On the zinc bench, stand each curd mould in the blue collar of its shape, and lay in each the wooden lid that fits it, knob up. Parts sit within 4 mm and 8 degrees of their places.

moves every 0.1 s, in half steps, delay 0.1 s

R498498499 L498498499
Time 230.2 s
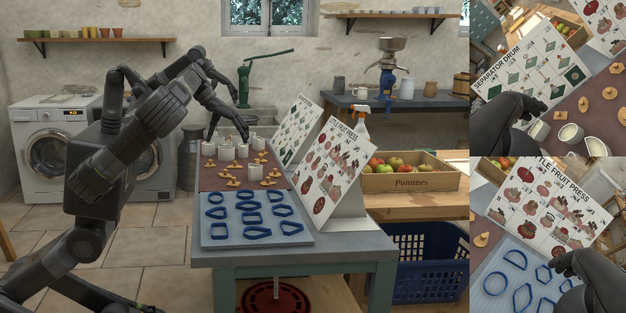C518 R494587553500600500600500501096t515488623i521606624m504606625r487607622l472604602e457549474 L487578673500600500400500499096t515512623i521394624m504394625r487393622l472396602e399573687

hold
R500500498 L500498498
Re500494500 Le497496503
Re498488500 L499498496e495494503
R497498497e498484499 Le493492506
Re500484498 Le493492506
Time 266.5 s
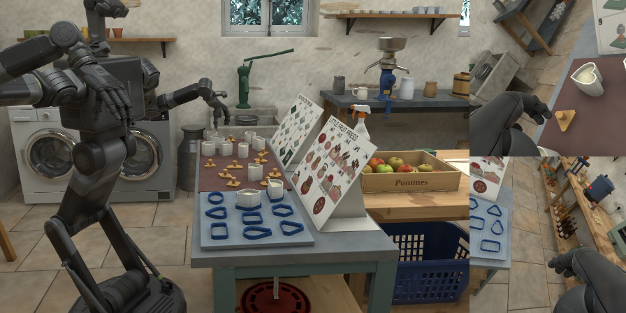C518 R423557492500600500590500455096t515488623i521606624m504606625r487607622l472604602e331539486 L480619733500600499444500417070t515496624i524411625m507411626r490460566l478461559e393595728

L440510548502490501500e433502480
L459516533500492500500e450502482
L481526515
L497524505
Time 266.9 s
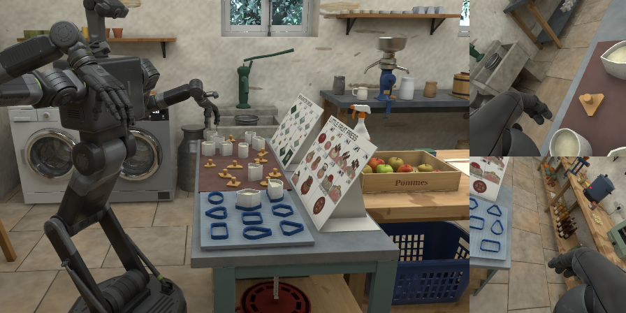C518 R423557492500600500590500455096t515488623i521606624m504606625r487607622l472604602e331539486 L471622740500600499448500415070t515496624i524411625m507411626r490460566l478461559e383596724

hold
hold
hold
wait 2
L501500498
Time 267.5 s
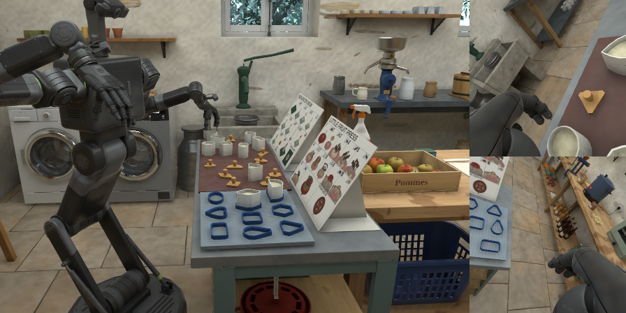C518 R423557492500600500590500455096t515488623i521606624m504606625r487607622l472604602e331539486 L471624740500600500448500414070t515496624i524411625m507411626r490460566l478461559e382597723

L503500495
L505500495
hold
hold
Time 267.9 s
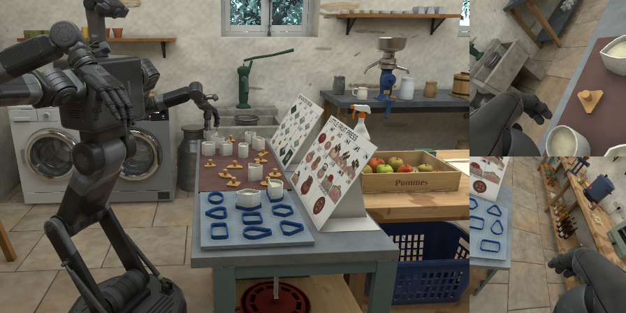C518 R423557492500600500590500455096t515488623i521606624m504606625r487607622l472604602e331539486 L471624740500600500448500415070t515496624i524411625m507411626r490460566l478461559e382597723

hold
L502508501
L502516501
L502526501
L502530501t500497500i500503500m500503500
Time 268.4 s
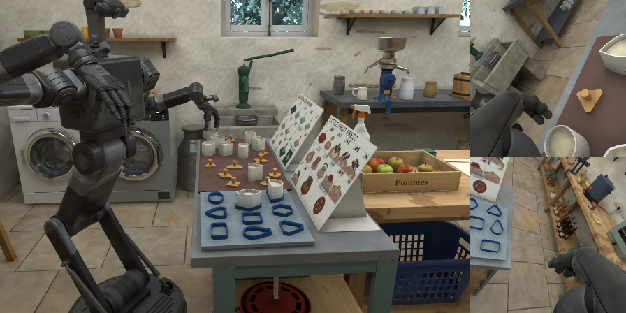C518 R423557492500600500590500455096t515488623i521606624m504606625r487607622l472604602e331539486 L471626740500600500448500414070t515496624i524411625m507411626r490460566l478461559e382598722

L502532500t500491500i500508500m500508500
L502528500t500488500i500512500m500512500
L501522498t500488500i500512500m500512500
L502514500t500490500i500512500m500512500
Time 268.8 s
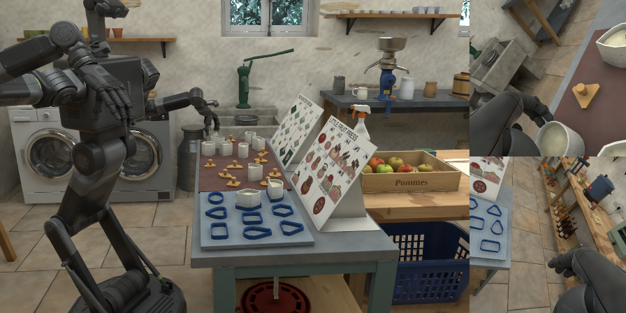C518 R423557492500600500590500455096t515488623i521606624m504606625r487607622l472604602e331539486 L472633740500600500448500414051t515487624i524421626m506421626r490460566l478461559e381599720

L501510498t500498500i499501500m500501499
Lt501490499i499503499m500503498r500500498l501500498
Lt502481497i499506498m500506497r500500497
Lt502481497i499508499m500508498l501500497
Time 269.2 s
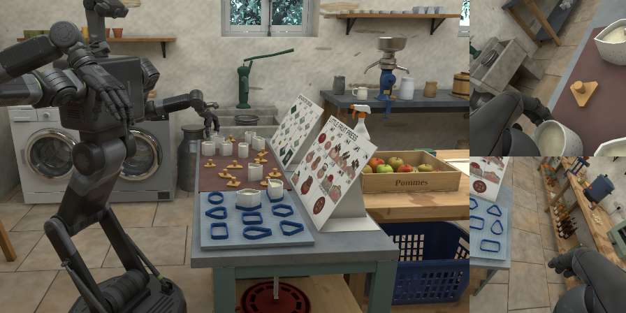C518 R423557492500600500590500455096t515488623i521606624m504606625r487607622l472604602e331539486 L472634740500600500448500414050t515487625i524422625m506422625r490460565l479461558e381600720

Lt501480497i499510499m500510499r500500497
Lr500500497l501500498
Lr500500497l500500498
L502500501r500500497l500500498
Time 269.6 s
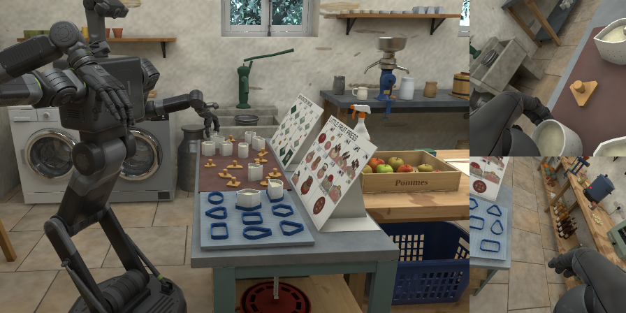C518 R423557492500600500590500455096t515488623i521606624m504606625r487607622l472604602e331539486 L472634740500600500448500414049t515486624i524422625m506422625r490460561l479461555e381600720

L502488501
L502470501m500509498r500499497l500499498
L502446500e507480519
L501432498
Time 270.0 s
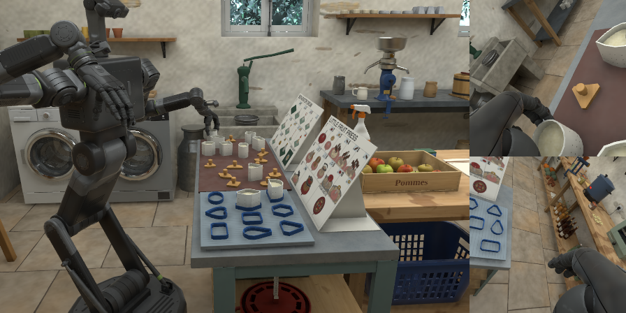C518 R423557492500600500590500455096t515488623i521606624m504606625r487607622l472604602e331539486 L472628740500600500448500414049t515486624i524422625m506422626r491459558l479460553e382598722

L501432498r499499499l500499499
L501442498
L502464500
Lr500499499l500499499
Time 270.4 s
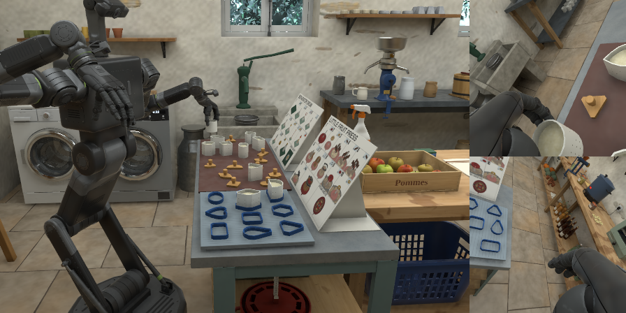C518 R423557492500600500590500455096t515488623i521606624m504606625r487607622l472604602e331539486 L472617740500600500448500415049t515486624i524422625m506422626r490459557l478459552e384595725

hold
hold
hold
L519494487500504500500
L538490472500508500500
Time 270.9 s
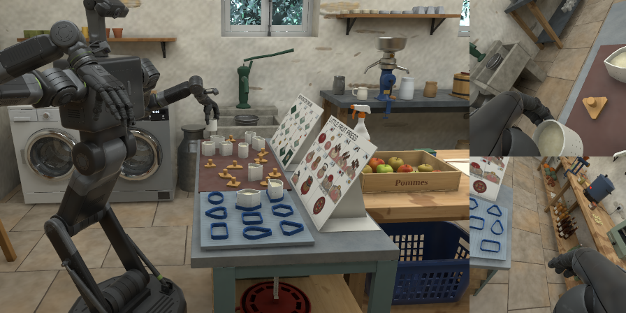C518 R423557492500600500590500455096t515488623i521606624m504606625r487607622l472604602e331539486 L472617740500600500448500415049t515486624i524422625m506422626r490458556l478458551e386595725

L561484454502514500500e558490525
L574484442502516501500e573484529
L584484431500520502500e589482527
L586486425500522500500e594482520
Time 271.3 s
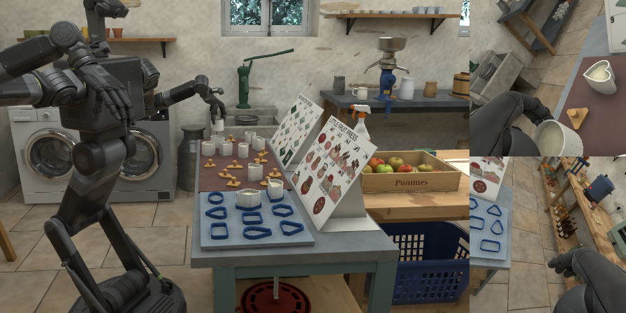C518 R423557492500600500590500455096t515488623i521606624m504606625r487607622l472604602e331539486 L484614730500600501440500420049t515486624i524422625m506422626r490458556l478458551e400593731

L587490418500522500500e593478518
L583494413500524500500e594472513
L581496412498524500500e593466508
L580498408498526499500e594460503
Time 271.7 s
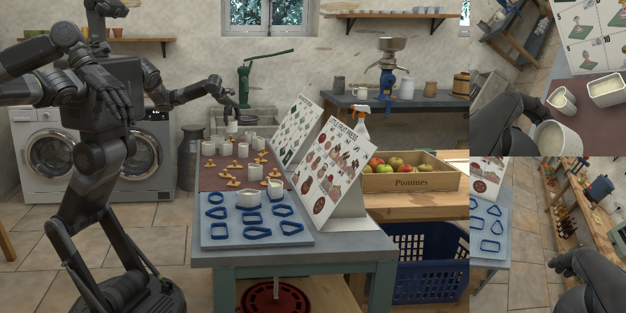C518 R423557492500600500590500455096t515488623i521606624m504606625r487607622l472604602e331539486 L501613714499600501428500431049t515486624i524422625m506422626r490458556l478458551e420587733

L574496403500526498500
L570498402500526498500
L558498409500524498500
L549498415498520500500
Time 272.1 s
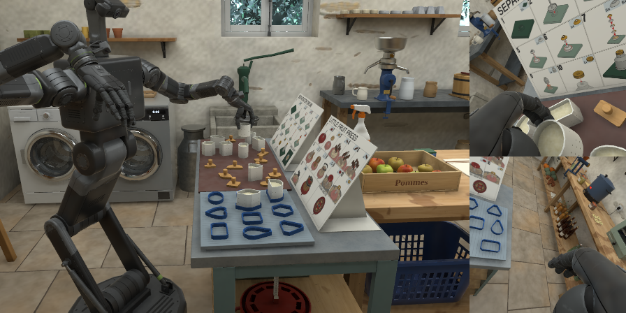C518 R423557492500600500590500455096t515488623i521606624m504606625r487607622l472604602e331539486 L516613695500600501417500445049t515486624i524422625m506422626r490458556l478458551e439576733

L542498419498520500500e565488471
L540496414498522499500e556534453
L540500403498524499500
L537498394500526498500
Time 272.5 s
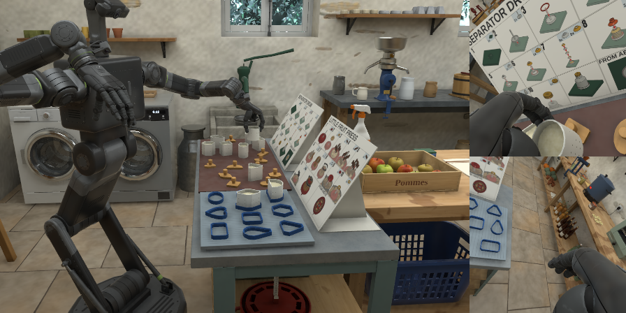C518 R423557492500600500590500455096t515488623i521606624m504606625r487607622l472604602e331539486 L525613678500600501409500458049t515486624i524422625m506422626r490458556l478458551e452579724

L533498386500528500500
L526498382500528500500
L520498382500528498500
L512498384500528498500
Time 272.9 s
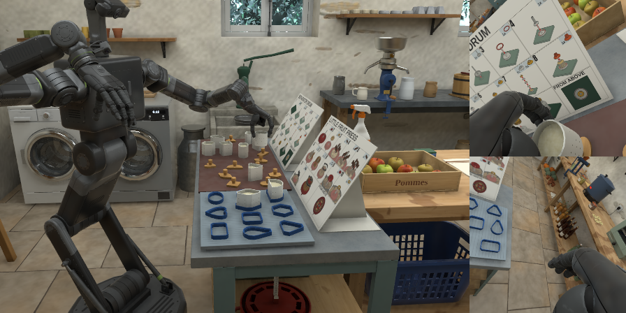C518 R423557492500600500590500455096t515488623i521606624m504606625r487607622l472604602e331539486 L531613655499600502403500476049t515486624i524422625m506422626r490458556l478458551e463589707

L507496383500528498500
L499496383500528500500
L493498382498526500500
L485498384498526500500
